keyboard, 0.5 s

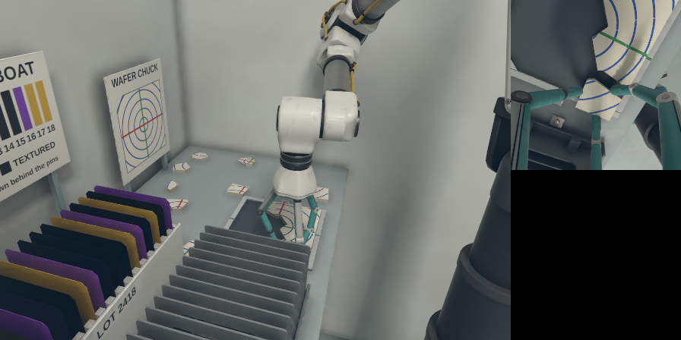R 80 508 606, 0 100 0, 92 0 -39, 48, tips 0 -29 199, 27 16 199, -26 16 199. Base. Camera 1337, 1 47 88, 100 -1 0

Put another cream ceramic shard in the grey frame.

> a1 f4 x15
